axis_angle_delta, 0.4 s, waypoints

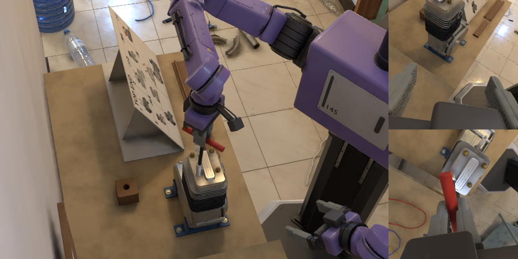R 434 -226 448, 0 0 -100, -99 -15 0, 13. L 395 63 365, -10 -80 -59, -99 13 0, 94. Base. Camera 1100 268 1592, -47 -37 -80, -66 75 5

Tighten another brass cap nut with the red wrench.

right position: -0.2 -0.1 0.1; rotation: -0.01 0.00 -1.00 54.7; gripper: 1.1
left position: 0.0 0.0 0.0
base: 0.0 0.0 0.0
